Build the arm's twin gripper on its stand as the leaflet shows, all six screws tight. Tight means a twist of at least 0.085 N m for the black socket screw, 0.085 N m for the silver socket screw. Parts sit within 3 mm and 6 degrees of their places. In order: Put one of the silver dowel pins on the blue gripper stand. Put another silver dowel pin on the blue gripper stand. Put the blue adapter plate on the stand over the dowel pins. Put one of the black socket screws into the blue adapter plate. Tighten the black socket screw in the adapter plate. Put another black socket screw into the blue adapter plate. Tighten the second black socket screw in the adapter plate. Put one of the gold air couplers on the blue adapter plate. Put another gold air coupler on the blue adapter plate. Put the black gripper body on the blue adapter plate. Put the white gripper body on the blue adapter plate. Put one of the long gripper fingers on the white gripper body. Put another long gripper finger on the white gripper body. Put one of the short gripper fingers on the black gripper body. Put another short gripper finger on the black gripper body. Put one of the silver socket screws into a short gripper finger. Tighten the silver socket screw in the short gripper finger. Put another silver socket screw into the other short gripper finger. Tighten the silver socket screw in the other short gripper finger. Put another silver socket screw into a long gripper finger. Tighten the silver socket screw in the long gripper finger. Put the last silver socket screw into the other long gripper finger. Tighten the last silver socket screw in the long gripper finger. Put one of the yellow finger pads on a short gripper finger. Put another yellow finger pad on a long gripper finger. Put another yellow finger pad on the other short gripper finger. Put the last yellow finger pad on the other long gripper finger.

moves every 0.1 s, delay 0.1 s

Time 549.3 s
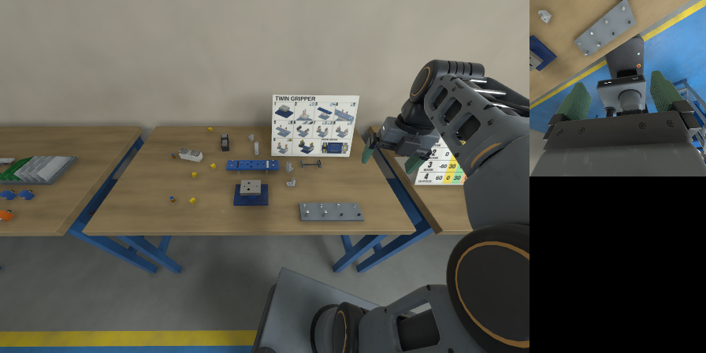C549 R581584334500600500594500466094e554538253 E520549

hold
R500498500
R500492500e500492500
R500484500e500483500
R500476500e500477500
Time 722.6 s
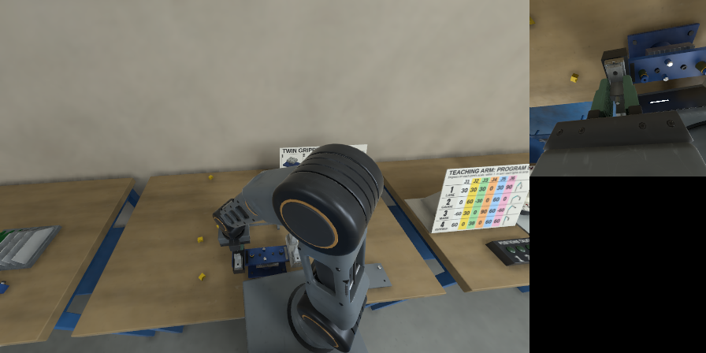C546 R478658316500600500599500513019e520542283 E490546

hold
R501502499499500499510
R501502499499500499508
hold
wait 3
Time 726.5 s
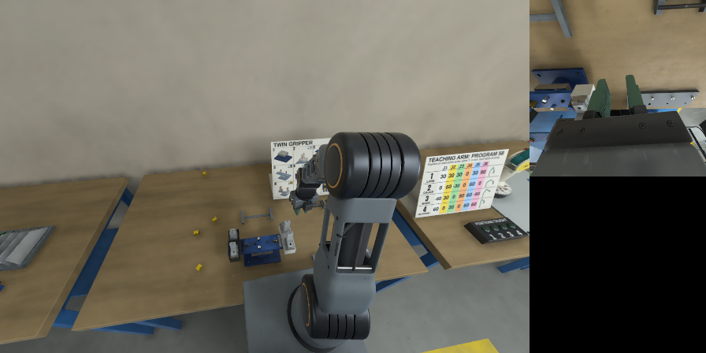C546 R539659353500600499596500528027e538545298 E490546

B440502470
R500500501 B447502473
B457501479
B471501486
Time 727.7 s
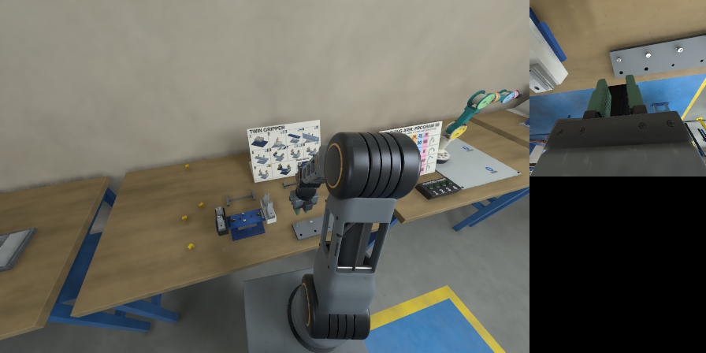C546 R539659354500600500596500528027e538545299 E490546

R500527501
R500539502
R500542502
R499541502
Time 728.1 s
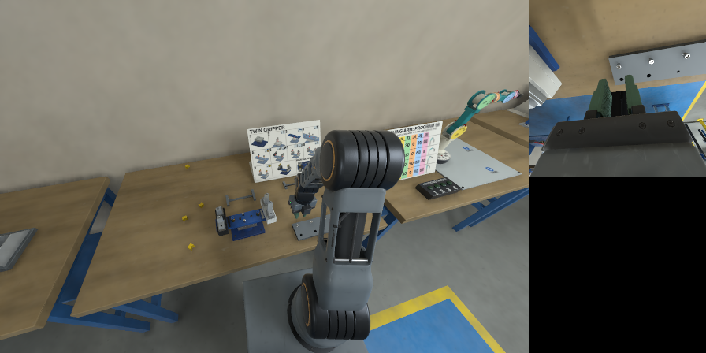C546 R539669354500600499596500528024e538549307 E490546

R499536501
R500528500
R501519500
R500509500
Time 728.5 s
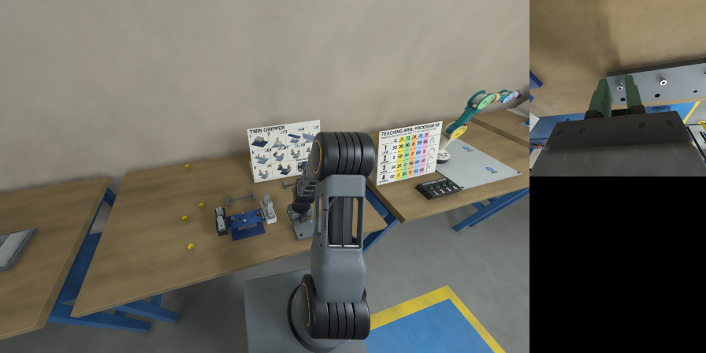C546 R538684355500600499596500528024e538557319 E490546

R500503500
hold
hold
hold
R500500500500500501476
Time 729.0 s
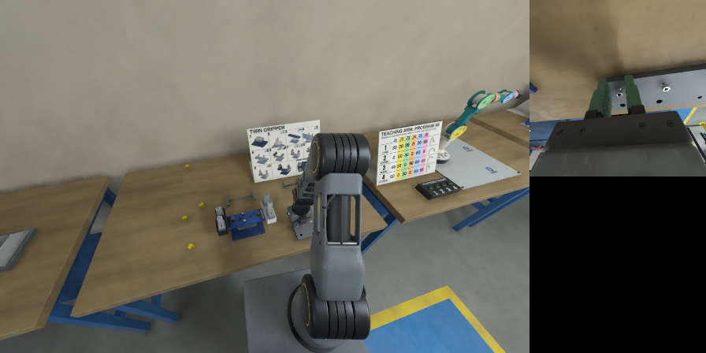C546 R539687355500600500596500528024e538559321 E490546

hold
hold
hold
hold
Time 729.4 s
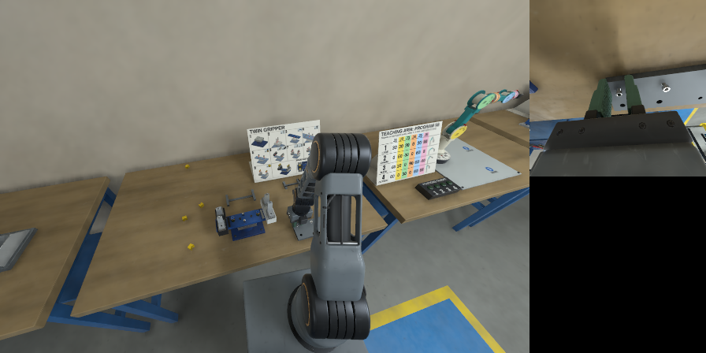C546 R539687355499600500596501528020e539559321 E490546

hold
hold
hold
R500498500
R500488500
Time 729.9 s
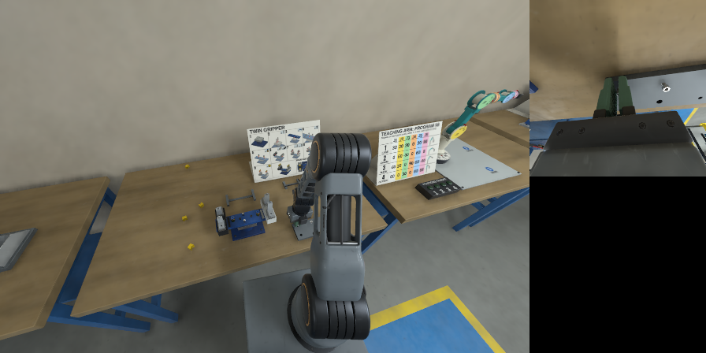C546 R539687355499600500596501528008e539559321 E490546

R499477501
R494467508500499500500
R487464516500497500500
R478465526500496500500
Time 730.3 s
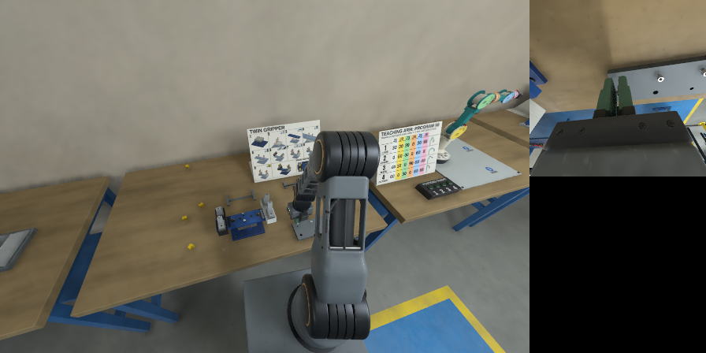C546 R538678356499600500596501529008e538554315 E490546

R472467532500496500500
R467470535500496500500
R463472534500495500500
R460475531500494500500
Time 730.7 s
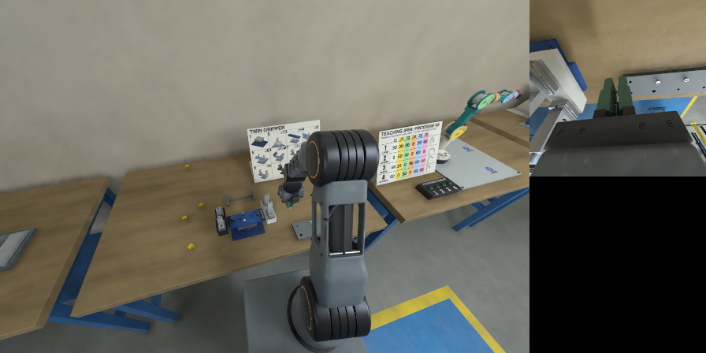C546 R527664368499600500594501534008e533551311 E490546

R457477529500494500500
R454478524500494500500
R452479519500494500500
R449480511500493501500
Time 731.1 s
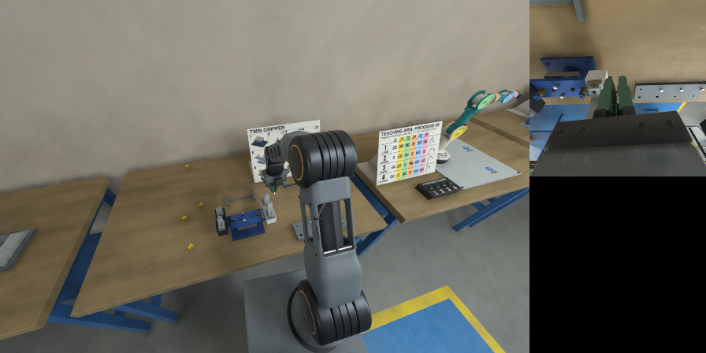C546 R509654380500600499591500542008e526554314 E490546

R446481504500493501500
R446484495500494501500
R447487487500494500500
R449491479500494500500
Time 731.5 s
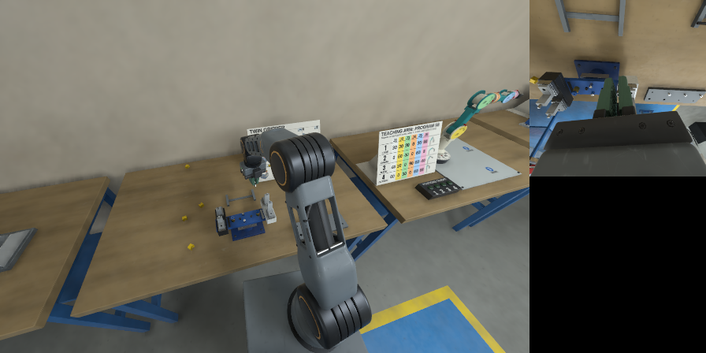C546 R487646382500600499586501550008e517556314 E490546

R451494474500494500500
R453497468500495501500
R457501465500495501500
R461508464500496500500
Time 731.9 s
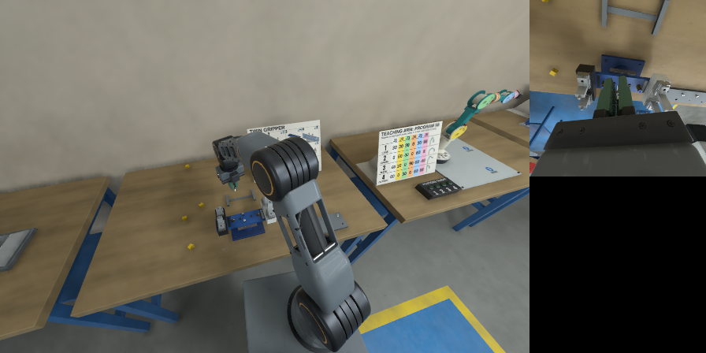C546 R466643372500600499582500557008e509556309 E490546

R466515467500496500500
R478521476
R489522487
R497514495499499501500
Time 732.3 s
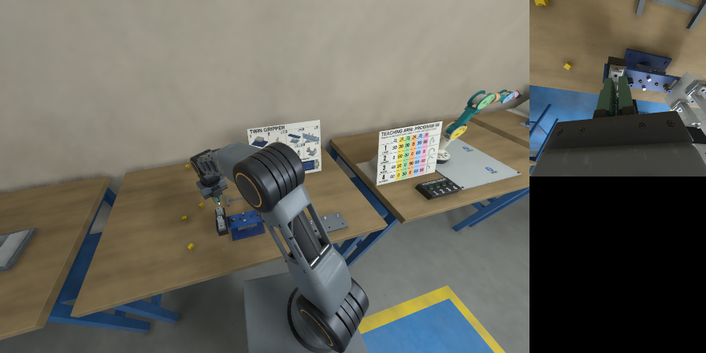C546 R452649359501600500579500562008e503557305 E490546

hold
R500500500
hold
R500500501
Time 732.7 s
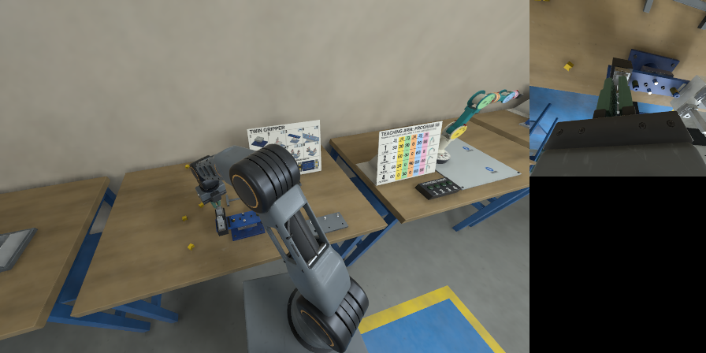C546 R451653357500600499578501562008e502558306 E490546

R501500503
R502501506
R501501505
hold
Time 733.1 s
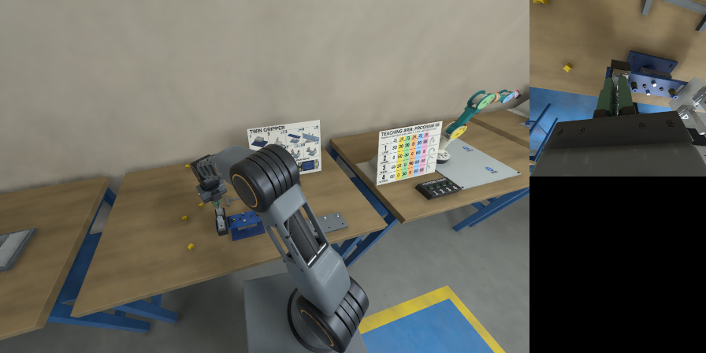C546 R452653359500600499578501562008e502558306 E490546

hold
hold
R500503500
R500506500501500500500
R500508501
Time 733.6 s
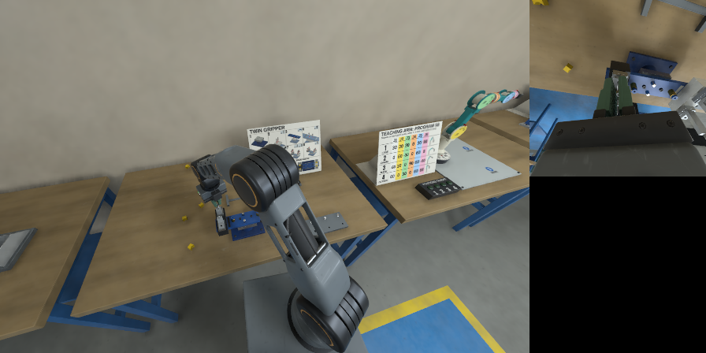C546 R451653359500600499578501562008e501559307 E490546

R500508500
R500510500
R500511500
R500508500
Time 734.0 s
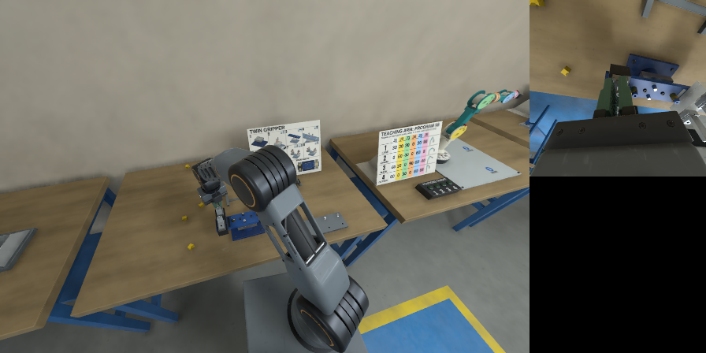C546 R451657359500600500578500563008e500560307 E490546

hold
hold
R500504500500500500514
hold
hold
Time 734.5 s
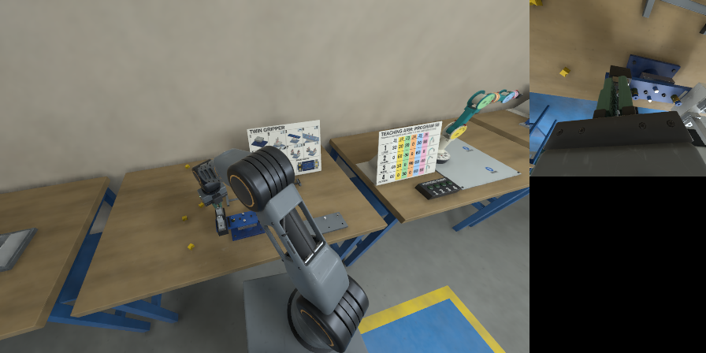C546 R451658359500600500578500562008e500561308 E490546

hold
R500500501
hold
R500496500
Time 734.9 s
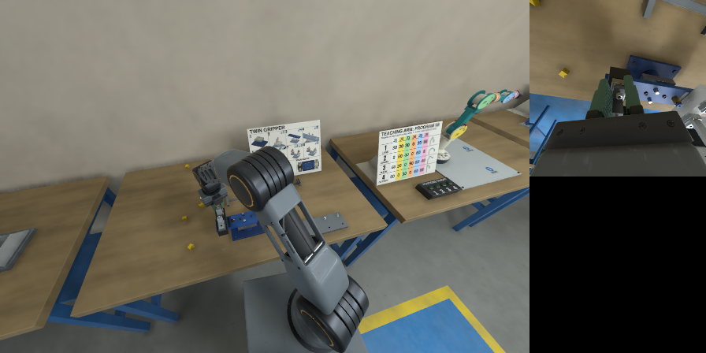C546 R451659359500600500578500563022e500561308 E490546

R500491500500498500500
R500489502500491500500
R499490505500480500500
R498494508500470500500
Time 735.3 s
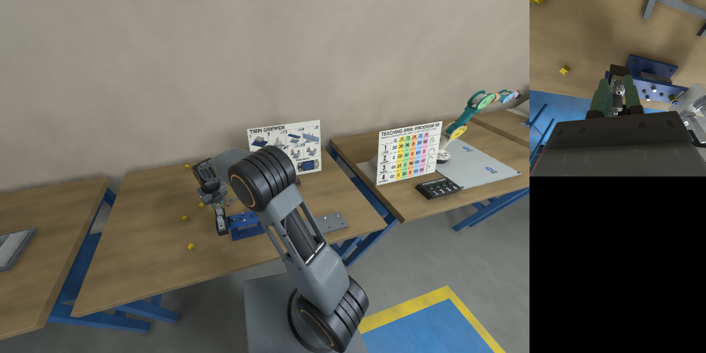C546 R451656359500600500575500567022e500560308 E490546

R498496510500464500500
R499501509500463500500
R499505507500465500500
R499509504500473500500
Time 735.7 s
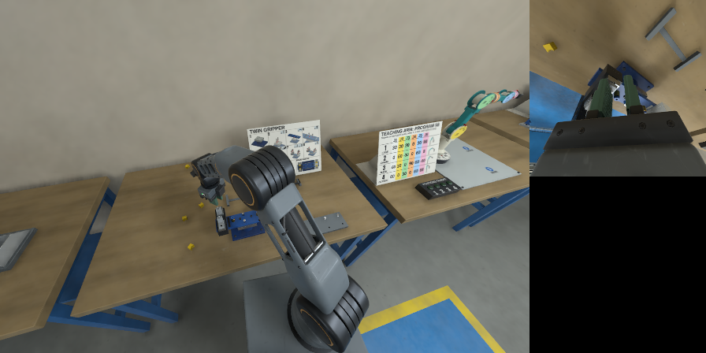C546 R451654363500600499535501594022e500561309 E490546

R499510502500485500500
R500509500500494500500
R500505498
R500501497
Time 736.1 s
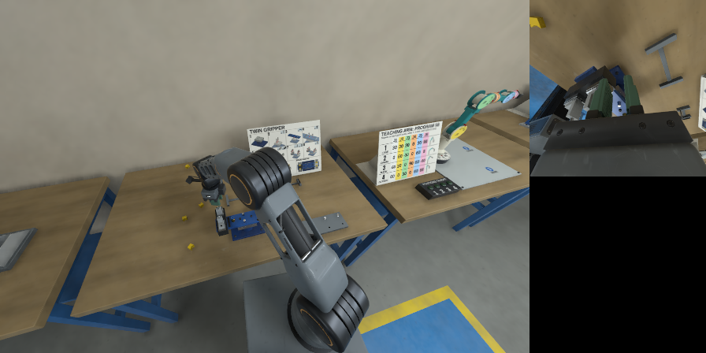C546 R450658364500600499510501600022e499563311 E490546

R499499497
R500500498
R500500499
hold
